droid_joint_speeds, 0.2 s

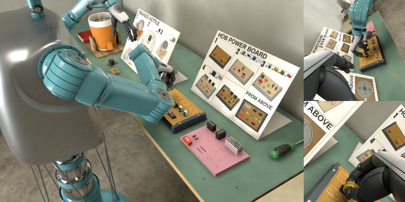R joints 54 4 -73 91 12 -91 73, 481 44 93, 1 0 -100, 100 -1 1, 2, tips 15 39 123, 23 56 125, 6 56 125. L joints 35 52 -6 116 88 -96 -27, 413 285 263, 0 0 -100, -42 91 0, 96, tips 15 12 123, 21 -106 124, 4 -106 125. Torso joints 347. Base. Camera -37 -891 808, 35 72 -60, 87 -48 -8

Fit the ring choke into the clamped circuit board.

[-0.09, -0.11, -0.07, -0.27, -0.11, 0.20, 0.04, 1.00, 0.000, 0.000, 0.000, 0.000, 0.000, 0.000, 0.000, 0.000, 0.000, 0.00, 0.00, 0.00, 0.00, 0.00, 0.00, 0.00, 0.00, 0.000, 0.000, 0.000, 0.000, 0.000, 0.000, 0.000, 0.000, 0.000, 0.000, 0.000, 0.000, 0.00]
